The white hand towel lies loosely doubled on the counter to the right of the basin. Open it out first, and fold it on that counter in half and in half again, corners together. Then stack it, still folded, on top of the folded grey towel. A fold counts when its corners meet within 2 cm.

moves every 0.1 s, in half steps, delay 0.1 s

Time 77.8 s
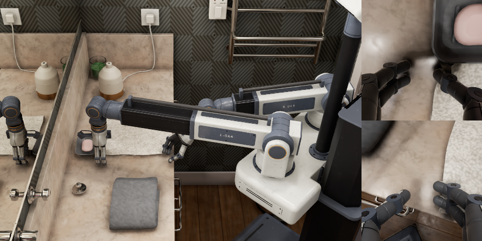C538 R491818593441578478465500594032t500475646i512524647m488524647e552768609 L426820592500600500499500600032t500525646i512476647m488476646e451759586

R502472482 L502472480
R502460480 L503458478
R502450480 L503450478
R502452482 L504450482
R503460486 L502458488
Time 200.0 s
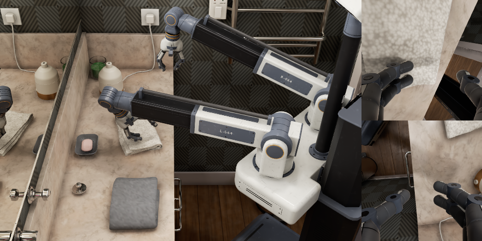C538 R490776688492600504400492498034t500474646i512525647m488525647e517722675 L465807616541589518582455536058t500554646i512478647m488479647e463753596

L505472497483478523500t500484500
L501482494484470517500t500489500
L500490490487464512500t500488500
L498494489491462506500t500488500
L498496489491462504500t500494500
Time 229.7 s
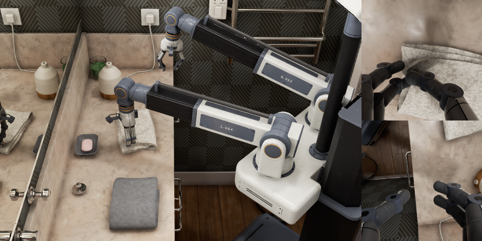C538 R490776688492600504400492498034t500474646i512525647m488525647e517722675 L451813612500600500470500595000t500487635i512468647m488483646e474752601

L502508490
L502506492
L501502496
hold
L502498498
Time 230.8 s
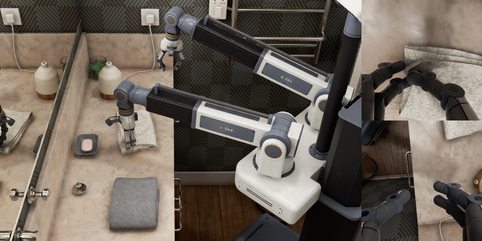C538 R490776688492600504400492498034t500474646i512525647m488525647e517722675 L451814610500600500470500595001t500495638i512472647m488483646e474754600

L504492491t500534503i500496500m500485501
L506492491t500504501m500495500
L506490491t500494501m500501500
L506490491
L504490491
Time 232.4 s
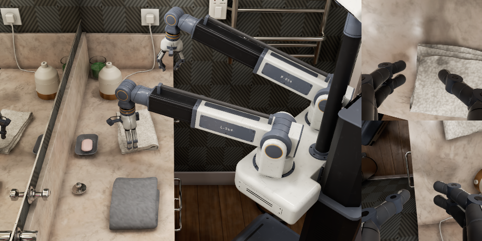C538 R490776688492600504400492498034t500474646i512525647m488525647e517722675 L454809606500600500471500596047t500533645i512469647m488469647e477749596

L517472508500504500500
L511482504
hold
hold
hold
R489504485495510503500t500502500i500499500m500499500 L500498498502500500500t500496500i500505500m500505500
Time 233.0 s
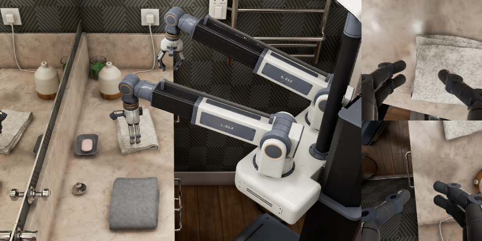C538 R490776688492600504400492498034t500474646i512525647m488525647e517722675 L456805607500600500473500596047t500533645i512469647m488469647e479746597

R473512472491520506500t500510497i500493498m500493498 L501498496504500501500
R463520464488528510500t500504500i500496500m500497500 L499500496504500501500t500496500i500505500m500505500
R458522458487532512500t500508498i500494499m500494499 L499500496505500503500t500500501i500501500m500501500
R456522456487534512500t500517494i500486496m500487496 L499500494t500493499i500506499m500506499
R456522456487532512500t500502500i500498500m500498500 L499500494506498501500t500497500i500501500m500501500
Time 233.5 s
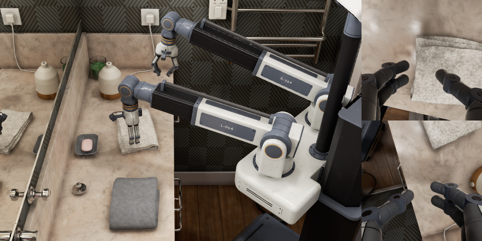C538 R481780680485599497403486520021t500482644i512519646m488520646e512727671 L455806606499600503473497596038t500529646i512474647m488474647e479747595

R456522456487532512500t500494502i500503501m500502501 L499500494506498501500t500493499i500506499m500506499
R456522456485534513500t500489504 L499500494506500501500t500501500i500498500m500499500
R456522456485534513500 L499500494504500503500
R458524456487532514500 L499502496504500503500
R456522456487532514500 L501502496506500501500
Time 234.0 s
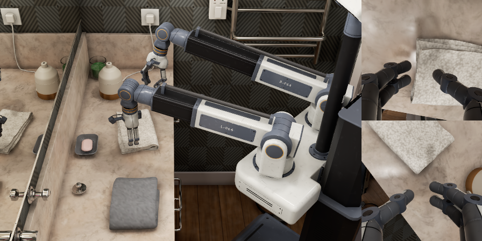C538 R470786670475596492414481547022t500480645i512519646m488519646e509732666 L454807605498600507472493596032t500525645i512476646m488476646e479748592

R456522456487532512500 L501500494506500501500
R457522454485534511500 L499498494506498501500
R458522456485534513500 L499500494
R458522456487532514500 L499500494504500503500
R456524456487532512500 L499500496505500503500
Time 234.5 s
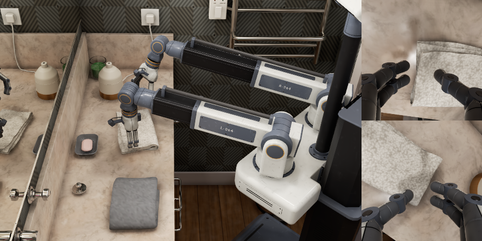C538 R456793657461591490436481574023t500479645i512520646m488519646e504742656 L454808604497599511471488595034t500526645i512475646m488475646e480749588

R457528454487532512500 L499502496508500502500
R462536459487530512500 L499508494510500502500
R477554473492520509500 L501520496513500505500
R490566490 L503530496515500505500
R500562498500502502500 L504532499513500505500
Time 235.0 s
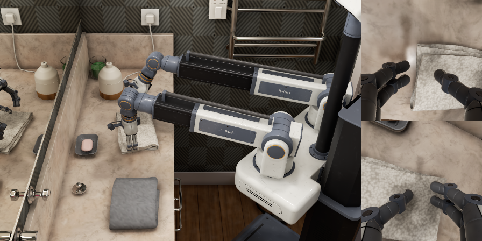C538 R446804648451587492456484589023t500479645i512520646m488519646e501755648 L453811603494598520472479594034t500526645i512475646m488475646e481753583

R502548498 L504528499509500504500
R504534499 L502526498
R504528501 L502522498
R502514500 L502512500
hold
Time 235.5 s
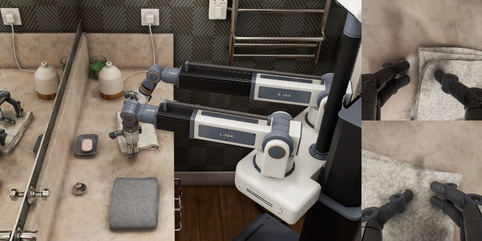C538 R446816648451587492457484589023t500479645i512520646m488519646e501763648 L453819603492596526472473592034t500526645i512475646m488475646e482759580

hold
Rm500501501
R502500500 Lt500497500i500504500m500504500
R502502500t500499500 L502498502t500496500
R502504500 L502500502502500500500i500504500m500504500
L499500504504500501500t500496500i500504500m500504500
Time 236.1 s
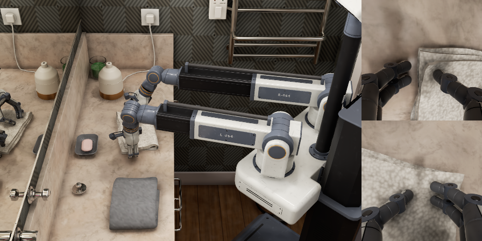C538 R446816648451587492457484589023t500479645i512520646m488519647e501763648 L453819603492596526472473592028t500524645i512478646m488479646e482760581

R502502500 L499498504507500504500t500496500i500504500m500504500
L499498504511500504500t500496500i500504500m500504500
L501498504513500505500t500496500i500504500m500504500
Rm500502500 L501498504515500505500t500496500i500504500m500504500
L501500504517500506500t500496500i500504500m500504500
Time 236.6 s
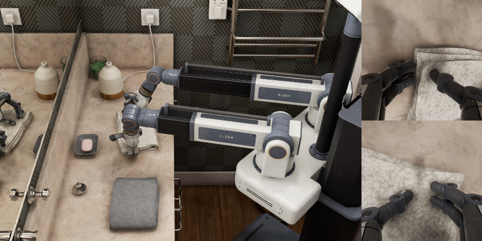C538 R446817648451587492457484589023t500479645i512520646m488519647e501763648 L453819605489593535473463589018t500518645i512483646m488484646e484761577

Rt500498501 L501500504519500506500t500496500i500504500m500505500
L501500504521500507500t500496500i500505500m500505500
L502498502519500506500t500496500i500505500m500505500
Rm500502501 L500498500517500506500t500495500i500505500m500505500
L502498502511500504500t500495500i500505500m500505500
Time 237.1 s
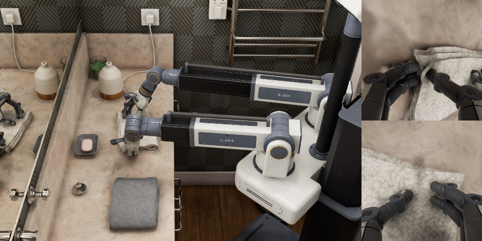C538 R446817648451587492457484589023t500479645i512520646m488520646e501763648 L452819606485585550476447581009t500514646i512488647m488489647e486765570

L502498502508500502500t500495500i500506500m500506500
L502498500t500494499i500506499m500507499
Lt500498499i500507499m500508499
Li500508499m500508499
Rm500502501 Lm500508499
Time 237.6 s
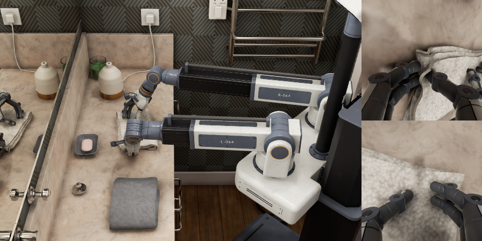C538 R446817648451587492457484589023t500479645i512520646m488520646e501763648 L452819606484583553476444579004t500514647i512492648m488493648e487766569

Lt500496498i500504498m500504498
Lt500483493i500512494m500513493
L502496502t500472485i500520488m500521487
Rt500497501 L501484504t500465479i500526484m500527484
L499470506
L499464506
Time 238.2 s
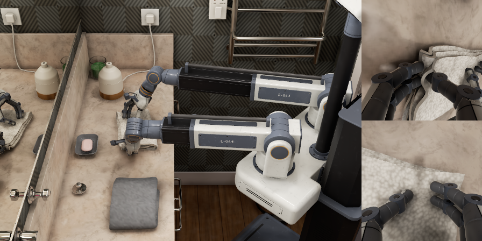C538 R446817648451587492457484589023t500479645i512520646m488520647e501763648 L452817606484583553476444580000t500511646i512496646m488496647e486764570

L499466504
L502478502
hold
hold
Rm500503501
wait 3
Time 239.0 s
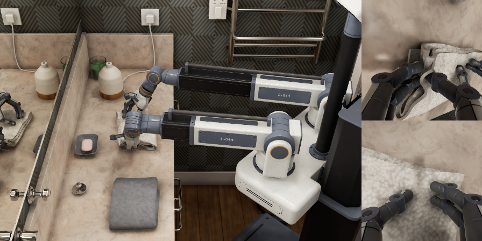C538 R446817648451587492457484589024t500479646i512520646m488520646e501763648 L452812607484583553476444580000t500511646i512496646m488496647e486761570

L502496500
hold
hold
hold
hold
hold
hold
Rt500497501
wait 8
Rm500503500
hold
hold
Rm500503501
hold
hold
hold
hold
hold
hold
Rm500502501
hold
hold
hold
Rm500502501
hold
hold
Rm500501501
hold
hold
hold
Rt500497500m500502500
hold
hold
hold
hold
Rt500499501m500499500
Rt500503499i500497499m500496499
Rt500507498i500494498m500493498
Rt500508497i500493498m500493498
Rt500506498i500496499
Rt500502500i500499500m500497499
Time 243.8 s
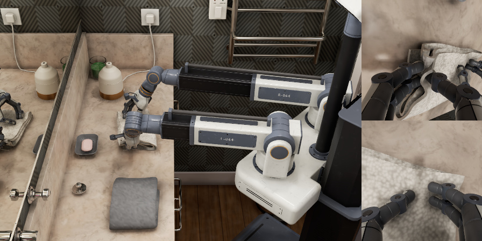C538 R446817648451587492457484589014t500484643i512515645m488516645e501764648 L452812607484583553476444580000t500511646i512496646m488496647e486761570

Rt500499501i500501501m500499500
Rt500498501i500502501
Rt500498501i500502501m500500501
Rt500498501
Rm500500501
Rt500498501
hold
Ri500501501
Rt500498501m500501500
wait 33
Li500524486
hold
hold
hold
hold
hold
hold
hold
hold
hold
hold
hold
hold
hold
hold
hold
hold
hold
hold
hold
hold
hold
hold
hold
hold
L498506508492500498500
L497514514482500496500
L497518514480500496500
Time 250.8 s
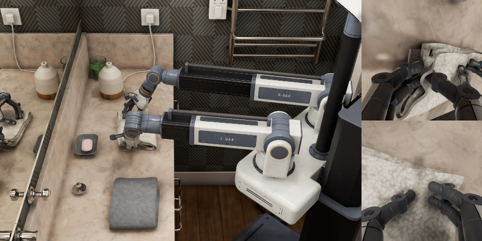C538 R446817648451587492457484589017t500483645i512517647m488516646e501763648 L452813607485584552476446580000t500511646i512496646m488497647e486761571

L498516508485500495500
L501516504489500496500
L502516500488500498500
L502510498
L502504500
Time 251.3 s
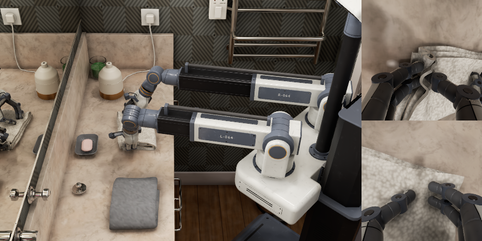C538 R446817648451587492457484589017t500483645i512517647m488516646e501763648 L451818609488591539474459587000t500511645i512496646m488496647e483762579

hold
hold
L502500502493500496500t500472483i500521488m500521487
L502498502485500495500t500488493i500504496m500505495
L502498500483500494500t500508499i500485500m500485499
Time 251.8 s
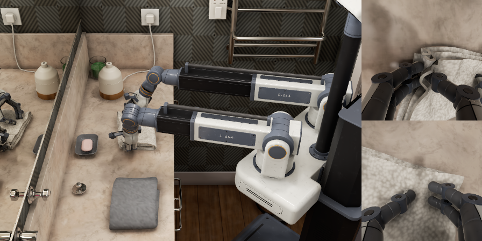C538 R446817648451587492457484589017t500483645i512517647m488516646e501763648 L451819609490593534473464589000t500511645i512495646m488496647e482761581

L502498498485498495500t500516500i500479500m500478500
L503498496485500495500t500519501i500478500m500477500
L503496496486500497500t500517501i500486500m500485500
L503496495488500498500t500512501i500495500m500495500
L503498495489500496500
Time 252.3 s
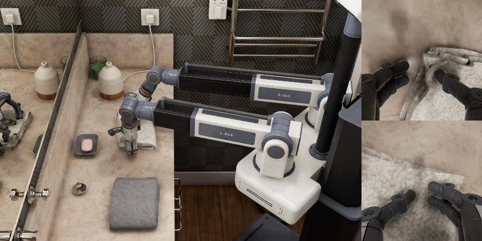C538 R446817648451587492457484589017t500483645i512517647m488516646e501763648 L452819608493597522472477593041t500531645i512473646m488473646e480759586

L503498496491500496500
L503498496492500498500t500501500i500501500
L505498495494500499500t500499500
L503498495494500499500t500497500
L503498495494500499500t500496500
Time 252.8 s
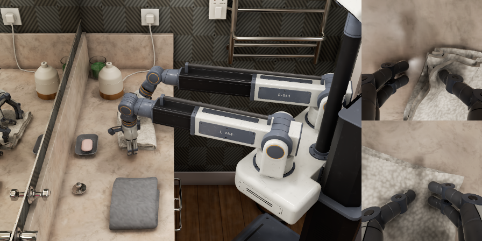C538 R446817648451587492457484589017t500483645i512517647m488516646e501763648 L452819607495599516471483594043t500533645i512474646m488473646e479758588

L503498495t500495500
L503498496498500500500
L503498496498500500500t500496500
Lt500496500
hold
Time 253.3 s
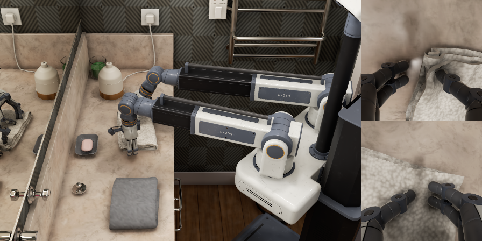C538 R446817648451587492457484589017t500482645i512517647m488516646e501763648 L452819606496599514471486595038t500528646i512474646m488473646e479758589

Lt500497500
Lt500497500
R502496498t500501500i500498499m500498500
R503482496t500510497i500491497m500492498
R502466492500498500500t500520491i500484493m500484494
R503462474502496498500t500525487i500480491m500479491
R505466456505492495500t500516492i500486495m500486494
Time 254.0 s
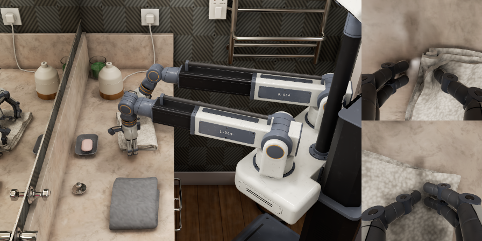C538 R446812646451587492456484588000t500498639i512505642m488504642e501759646 L452819606496599514471486595036t500526646i512474646m488473646e479758589

R506474444508490493500t500487507i500510505m500510505
R504478444508490493500m500511505
R505482448507492495500i500510504 Lt500499499
R504486460505494497500
R504492480502496498500 Lt500500499
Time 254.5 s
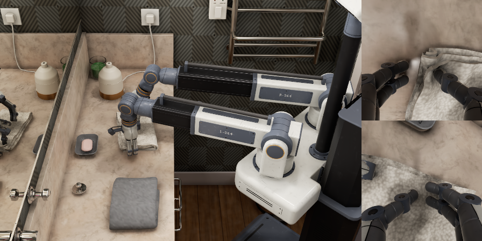C538 R447807633456590493448481583011t500485645i512514646m488514647e499754634 L452819606496599514471486595036t500526645i512474646m488473646e479758589

hold
hold
R502514498
R500530498
R500538502
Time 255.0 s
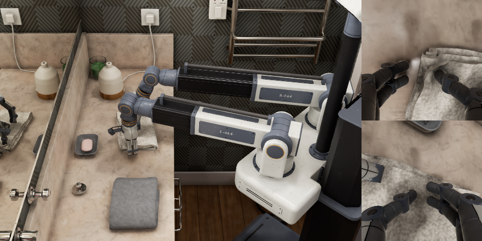C538 R447810632457590493448481583012t500485646i512514646m488514647e499756633 L452819606496599514471486595036t500527645i512474646m488473646e479758589

R500532510 L502496500t500500501
R499520522499500504500
R497508534499500506500
R496500540498500508500
R495498542500500508500
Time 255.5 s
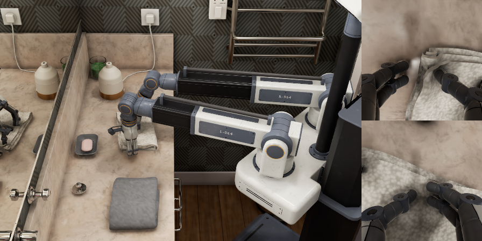C538 R446815638454588492448480583012t500484646i512514646m488514647e500762639 L452819606496599514471486595036t500527646i512474646m488473646e479758589

R495498542498500508500
R495498542498500508500 Lt500501500
R496498540498500510500m500501500
R496498540498500510500
R495498542498500510500
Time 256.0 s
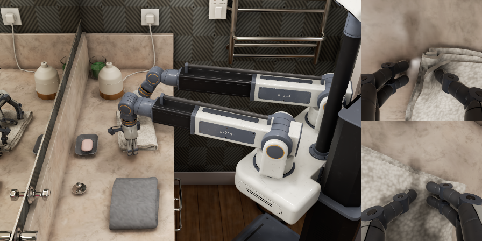C538 R445815647448585491449477583013t500484646i512514646m488514646e501763646 L452819606496599514471486595037t500527646i512474646m488473646e479758589

R495498542498500512500
R496496540498500512500
R496494540499500512500
R496486538499500512500 Lt500499500
R497478532498500510500t500500499
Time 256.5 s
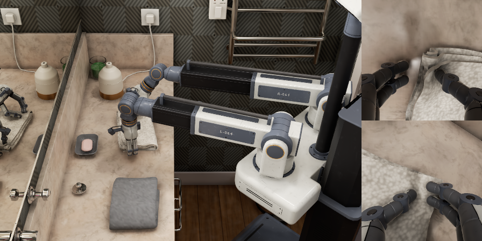C538 R443815659439579490452474584013t500484646i512514646m488514646e504766658 L452819606496599514471486595037t500528646i512474646m488473646e479758589

R498472530498500510500
R499468526498500510500
R499458516
R501450506t500500501
R502450498
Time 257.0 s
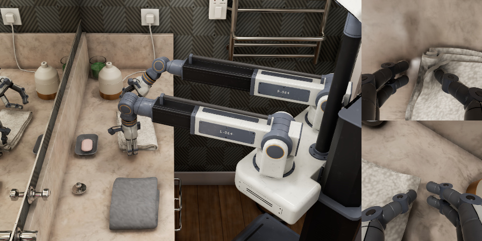C538 R442807664435575489453472584013t500484645i512514646m488515646e506762663 L452819606496599514471486595037t500527646i512474646m488473646e479758589

R503458496500500498500
R503474496
hold
hold
hold
R502484500 L502486498
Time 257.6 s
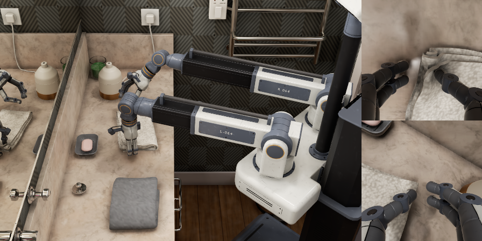C538 R442800664435576489453472584013t500484646i512514646m488515646e506755663 L452819606496599514471486595037t500527646i512474646m488473646e479758589

R504472501 L502472498
R511466504501504496500 L504468501498500500500
R522468511500508492500 L504470503498502500500
R539466518499514485500 L505476503496502499500
R554468526498518479500 L507478504494504499500
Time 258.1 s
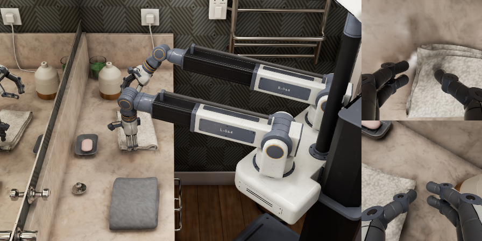C538 R446793666439579492456475586013t500484646i512514647m488515646e507748663 L453813606496599512472488595036t500527646i512474646m488473646e479753590

R561466531499522475500 L509480506492504498500
R560466533500522473500 L509480506490504498500
R563464532498522471500 L509480504490504498500
R563466532498522471500 L509480504492504498500
R561466531500522473500 L509480504492504498500
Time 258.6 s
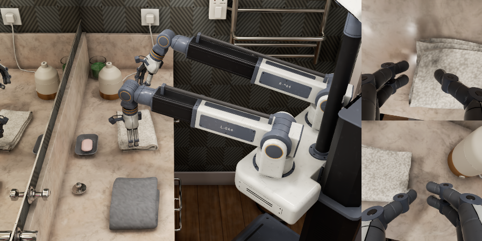C538 R462786674459591500469486594013t500484646i512514647m488515646e511735665 L455808607498600504475495597036t500527646i512474646m488473646e479749595

R557470530499522475500 L509480504493504496500
R546476524500516482500 L507484504
R531482517499512485500 L505488503496502499500
R517488508
hold
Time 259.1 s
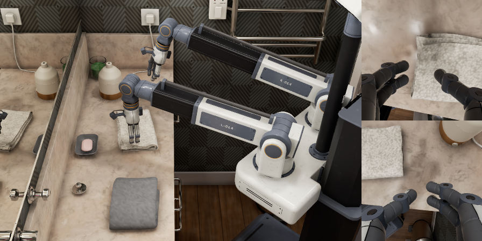C538 R472781680473596504480490598013t500484646i512514647m488515646e512728668 L456805608500600500478500597036t500527646i512474646m488473646e479746598

hold
hold
L511510508500504500500t500497499i500501500m500501500
L519524518498506500500t500488496i500508498m500508498
L523534525498508500500t500497499i500502500m500502500
L525538526498508500500t500488497i500509498m500509498
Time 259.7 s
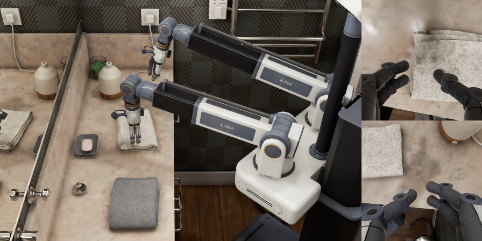C538 R472781680473596504480490598013t500484646i512514647m488515646e512728668 L458809610500600499480501598027t500521644i512477646m488477646e481750601

L521536519500506500500t500505502i500499501m500499501
L514532513500504500500
L507526506t500507502
L504522503t500503501
L502512500
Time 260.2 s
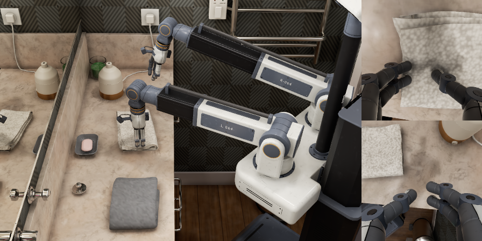C538 R472781680473596504480490598013t500484646i512514647m488515646e512728668 L461818614500600498484502599028t500523645i512478646m488478646e484757603

hold
Lt500502501i500498501m500499501
R502498500 Lt500503501
Lt500498501i500502501m500503501
L504504503t500496501i500504501m500504501
L503504505m500505500
L501504506t500495500i500505500m500506500
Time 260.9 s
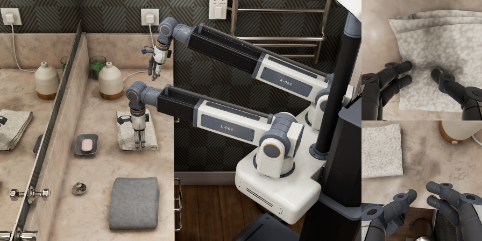C538 R472781680473596504480490598013t500484646i512514647m488515646e512728668 L461818614500600498484502599024t500520646i512479647m488479647e484757604

L501504506498500500500t500494500i500506500m500506500
L500504508t500494500m500506500
L500504508t500494500i500505500m500506500
L501504506t500494500i500506500m500506500
L501504506498500500500t500494499i500506499m500507499
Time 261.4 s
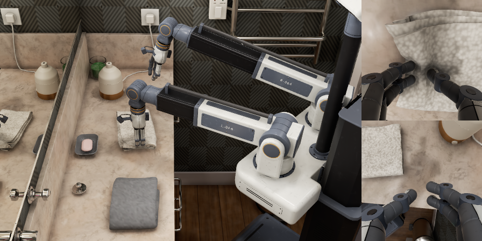C538 R473781680473596504480490598013t500484646i512514647m488515646e512728668 L461818616500600497484503599014t500514646i512483647m488484647e483757606

L500506508t500498499i500507499m500508499
L500506508498500500500t500497499i500503499m500504499
L501504506498500500500t500486494i500512495m500512495
Lt500475487i500521491m500521490
L501506504t500469480i500527486m500527486
